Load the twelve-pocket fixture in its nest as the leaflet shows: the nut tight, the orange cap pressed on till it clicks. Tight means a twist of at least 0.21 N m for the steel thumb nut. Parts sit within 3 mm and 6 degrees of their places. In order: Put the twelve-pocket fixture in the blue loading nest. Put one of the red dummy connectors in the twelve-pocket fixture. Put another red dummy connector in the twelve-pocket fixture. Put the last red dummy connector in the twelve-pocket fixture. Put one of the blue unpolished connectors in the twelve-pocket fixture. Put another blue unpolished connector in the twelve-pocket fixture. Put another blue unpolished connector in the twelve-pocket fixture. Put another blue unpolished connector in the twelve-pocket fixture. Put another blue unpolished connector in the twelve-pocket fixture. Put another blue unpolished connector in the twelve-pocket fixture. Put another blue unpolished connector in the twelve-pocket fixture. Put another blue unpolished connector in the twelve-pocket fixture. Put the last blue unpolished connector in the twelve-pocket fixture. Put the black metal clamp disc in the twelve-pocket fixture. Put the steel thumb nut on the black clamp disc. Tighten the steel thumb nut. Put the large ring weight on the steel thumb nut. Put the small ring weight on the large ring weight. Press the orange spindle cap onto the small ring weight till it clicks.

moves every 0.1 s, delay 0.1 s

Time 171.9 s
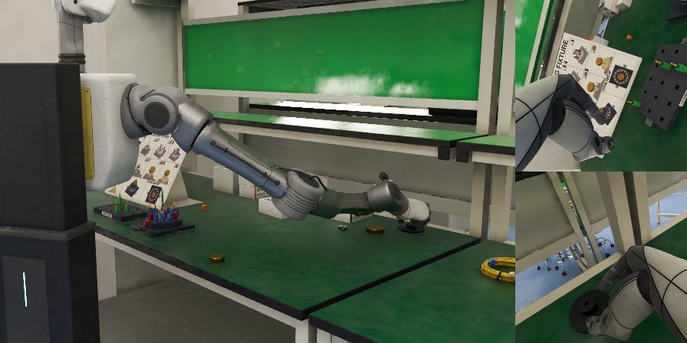C510 R623615693505562578600499495028t514520634i516581635m507547580r489543571e525574601 L350580760487586549409509460010t515468634i517430635m507453580r489456571e254509698

R504500514
R506500517
R506499516
R503500509
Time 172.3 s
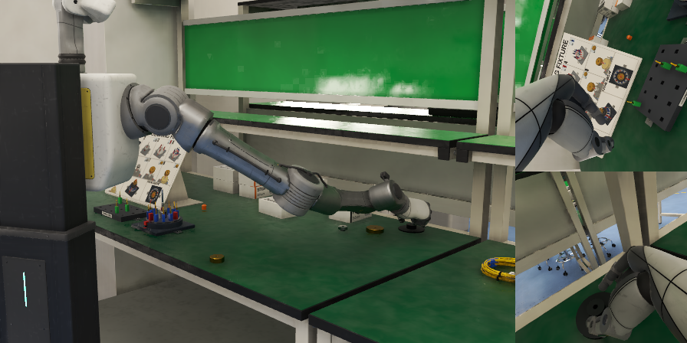C510 R626615699505562578600499495028t514520634i516581635m507547580r489543571e526573608 L350580760487586549409509460010t515468634i517430635m507453580r489456571e254509698

R500504503
R499508499
R499511499
R500510500
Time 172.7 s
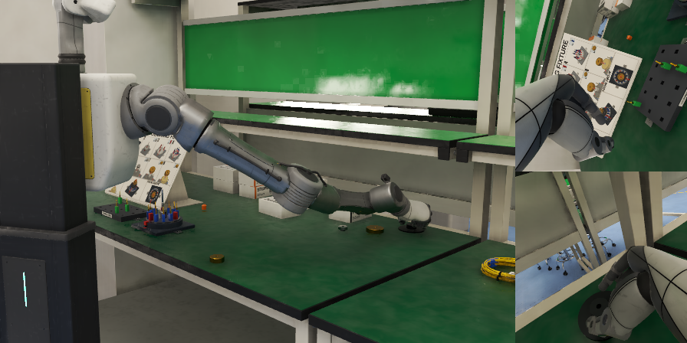C510 R626618700505562578600499495028t514520634i516581635m507547580r489543571e526573613 L350580760487586549409509460010t515468634i517430635m507453580r489456571e254509698

R500506500
R499502499
hold
Rt500502500i500498500
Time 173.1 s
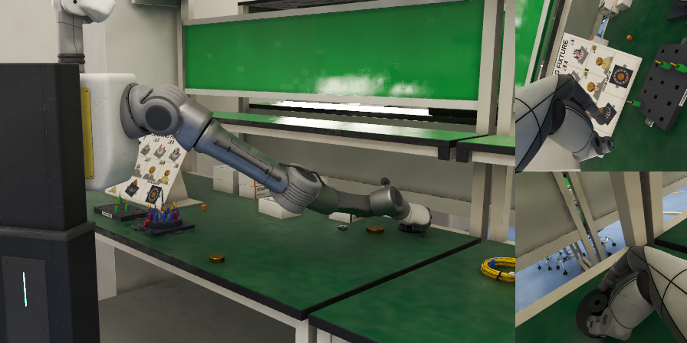C510 R627620701505562579600499495027t514521634i516581635m507547580r489543571e526573615 L349580760487586549409509460010t515468634i517430635m507453580r489456571e254509698

Rt501505500i500495500
R499502498i500495500
Ri500495500
Rt501504500i500495500
Ri500495500
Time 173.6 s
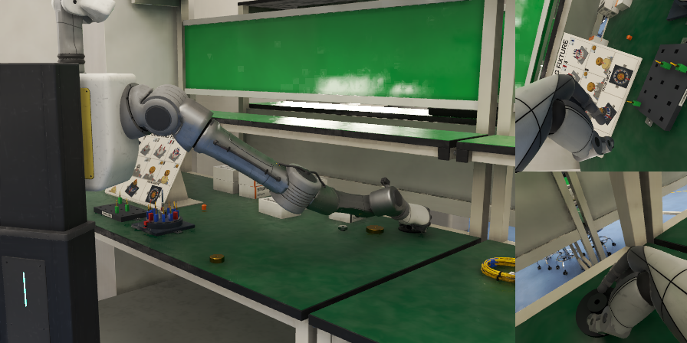C510 R626620701505562579600499495021t514524634i517576636m507547580r489543571e525573615 L349580760487586549409509460010t515468634i517430635m507453580r489456571e254509698

Rt501504500i500495500
Rt501505500i500494500
Rt501505500i500499500
Rt500501500i500497499
Rt501508498i501490497m500500499r500500499
Rt501516496i502483495m500500496r500500497
Rt502521494i503478493r500500497
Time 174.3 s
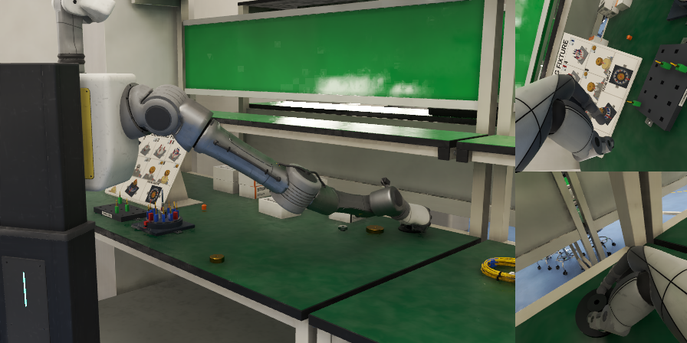C510 R626620701505562579600499495017t515526634i516571636m507547580r489543571e526573615 L349580760487586549409509460010t515468634i517430635m507453580r489456571e254509699

Rt501520494m500500497r500500497
R499501499t501520494m500500497r500500497
R499498499t501520495m500500497r500500497
R499495499t501520495m500500497r500500497
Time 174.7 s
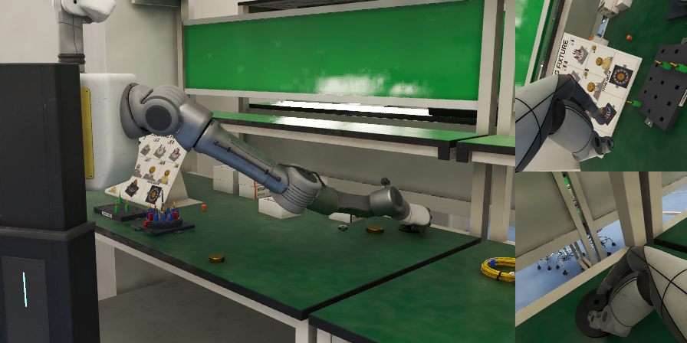C510 R627620700505562578600499495015t515528634i516570635m507547576r489543567e525573615 L350580760487586549409509460010t515468634i517430635m507453580r489456571e254509698

R499491499t501517496i503483495m500500497r500501497
R498489499t501512497i502489497m500500497r500501497
R498491499t500510498i501491498m500500497r500501497
Rt500510498m500500497
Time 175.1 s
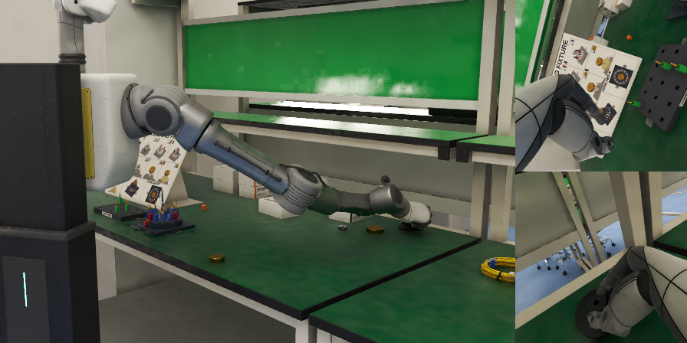C510 R627618700505562578600499495015t515527634i517569635m507547572r489544564e526573613 L350580760487586549409509460010t515468634i517430635m507453580r489456571e254509698

Rt500512498i501489497m500501497r500501498
Rt500514497i502486496r500502499
R498497499t501517496i503483495
R492494500501496500500t501519495i503481494
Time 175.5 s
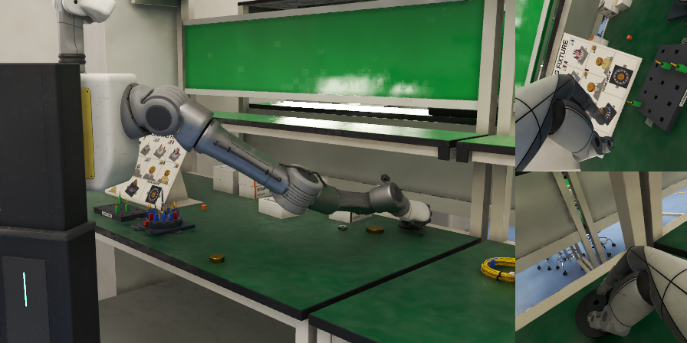C510 R626617700505562578600499495016t515527634i516570636m507548568r489546560e526573613 L350580760487586549409509460010t515468634i517430635m507453580r489456571e254509698

R485491500501491500500t501521494i503480493e510484481
R476490500500485500500t501521494 L499499499
R467489499500482500500t501521494
R456489500500480500500t501521494
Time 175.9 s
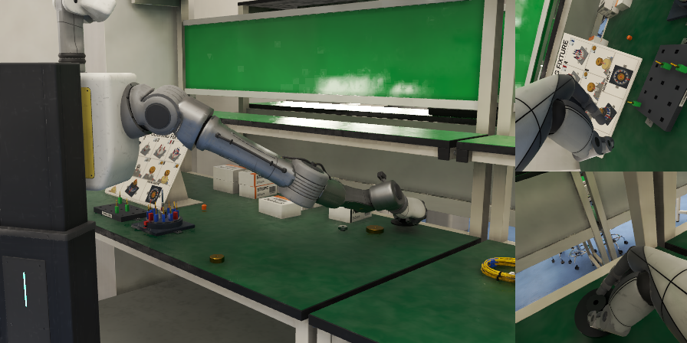C510 R619614701493562578599498510015t515527634i516569635m507548568r489547560e529568605 L350580760487586549409509460010t515468634i517430635m507453580r489456571e254509699

R449488502500479500500t501521494
R444488503500479501500t501520494
R443488502500479501500t501520494
R442489502500479501500t501520494
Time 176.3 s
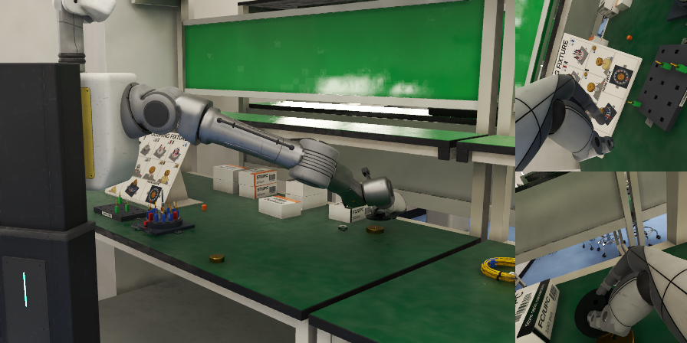C510 R601610703475562574594498534015t515528634i516569635m507548568r489547560e534553593 L350580760487586549409509460010t515468634i517430635m507453580r489456571e254509699

R442489501499479501500t501520494
R442489500499479501500t501520494
R443488499500480501500t500520494
R444488500500480501500t500520494
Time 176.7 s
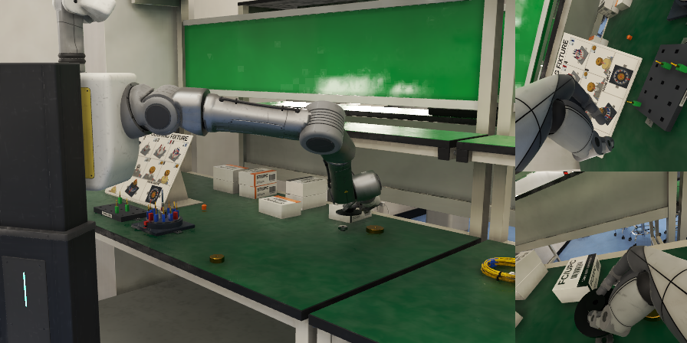C510 R578607704454562564580498560015t515528634i516569635m507548568r489547560e539532593 L350580760487586549409509460010t515468634i517430635m507453580r489456571e254509699

R443488501500479501500t500520494
R444488502500479501500t500520495
R444489502500479501500t500520495
R444489504500479500500t500520494
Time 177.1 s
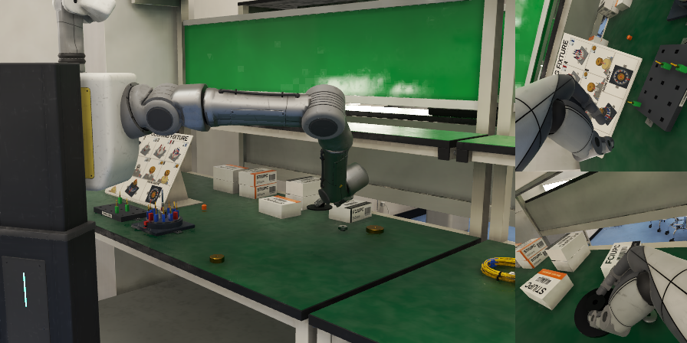C510 R552602705436562546558499582014t515528634i516569635m507548568r489547560e540523594 L350580760487586549409509460010t515468634i517430635m507453580r489456571e254509699

R443488505500479500500t500520494
R443488504500479501500t500520494
R443487503500479501500t500520494
R443487504500479501500t500520494
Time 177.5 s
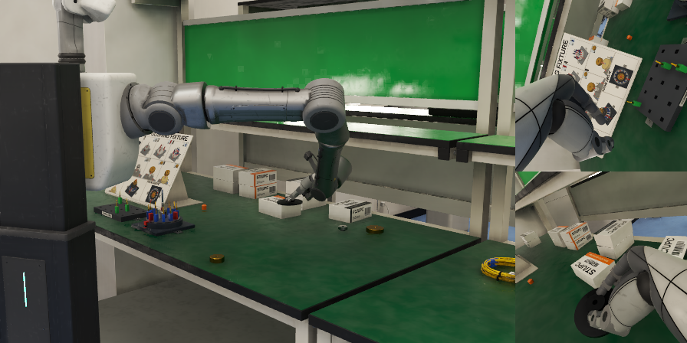C510 R528598707426562525532499595014t515528634i516569635m507548568r489547560e540519598 L350580760487586549409509460010t515468634i517430635m507453580r489456571e254509699

R444488504500479501500t500520494
R444488504500479500500t500520494
R443487504500479500500t500520494
R443489504500480501500t500520494
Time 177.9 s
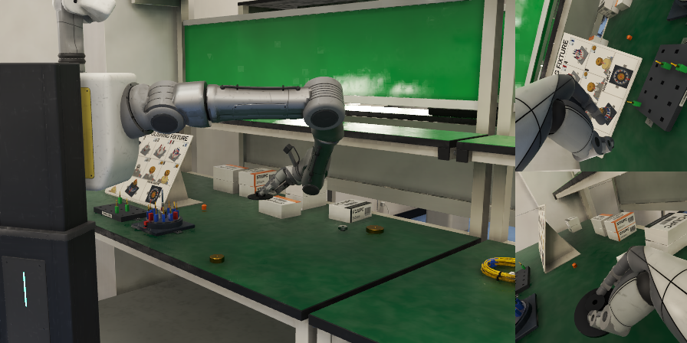C510 R504593709422562503503499600014t515528634i516569635m507548568r489547560e541518606 L350580760487586549409509460010t515468634i517430635m507453580r489456571e254509699

R442492504500480501500t500520494
R443491505500479500500t500520494
R444489505500479500500t500520494
R444489505500480500500t500520494
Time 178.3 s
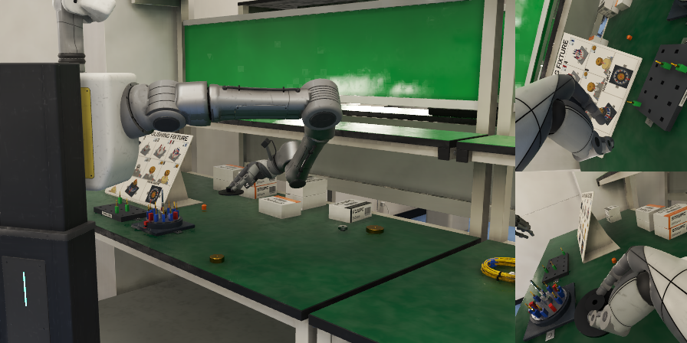C510 R480590710424562480474499596014t515528634i516569635m507548568r489547560e540520618 L350580760487586549409509460010t515468634i517430635m507453580r489456571e254509699

R443490504500480500500t499520494
R441491504500480500500t499520494
R440492504500480500500t499520494
R441493505500480500500t499520494
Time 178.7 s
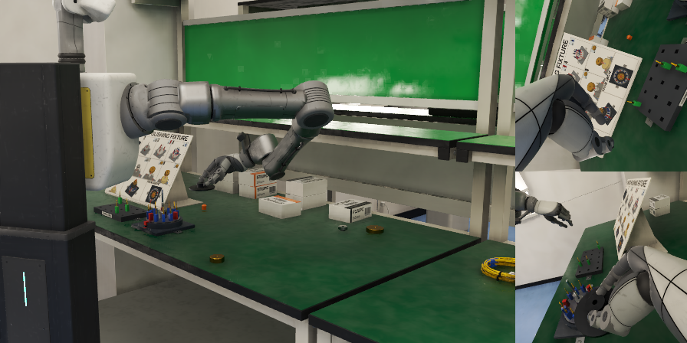C510 R458587711431562461450499587014t515528634i516569635m507548568r489547560e537521636 L350580760487586549409509460010t515468634i517430635m507453580r489456571e254509699

R444493505500480500500t499520494
R449495504500481500500t499520494
R456496503501482500500t499520494
R467499501501484500500t499520494
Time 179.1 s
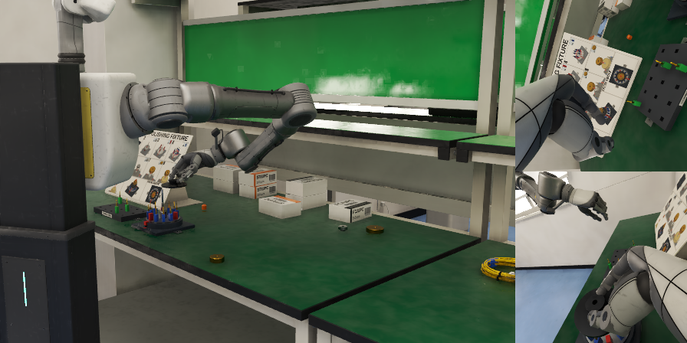C510 R433585713447562441425499566014t515528634i516569635m507548568r489547560e528523658 L349580761487586548409509460010t515468634i517430635m507453580r489456571e254509699

R478502500500488500500t499520494
R489502499500494500500t499520494
Rt499520494
R500499498t499520494
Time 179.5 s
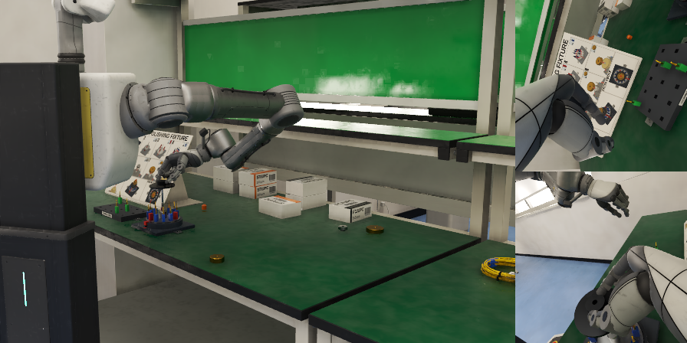C510 R424585713457562434416499555014t515528634i516569635m507548568r489547560e519524670 L349581761487587548409509460010t515468634i517430635m507453580r489456571e254509698

Rt499520494
Rt499520494
Rt499520494
R501500498t499520494
R502500498t499520494
